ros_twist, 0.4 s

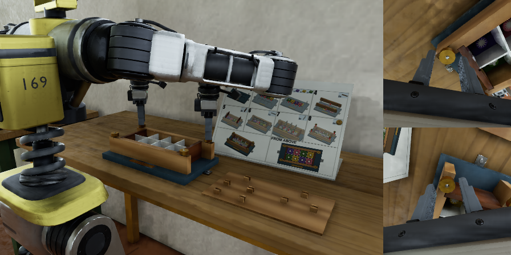R 428 -148 943, 0 0 -100, -85 -52 0, 38. L 425 146 944, 0 0 -100, -77 -64 0, 38. Base. Camera -335 -616 1233, 78 55 -29, 57 -82 0

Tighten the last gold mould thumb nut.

right_twist: {linear: {x: -0.045, y: -0.089, z: 0.106}, angular: {x: -0.01, y: 0.01, z: 0.98}}
right_gripper: {position: 0.038}
left_twist: {linear: {x: -0.046, y: 0.087, z: 0.105}, angular: {x: 0.00, y: -0.01, z: 0.41}}
left_gripper: {position: 0.038}
cmd_vel: {linear: {x: 0.000, y: 0.000}, angular: {z: 0.000}}
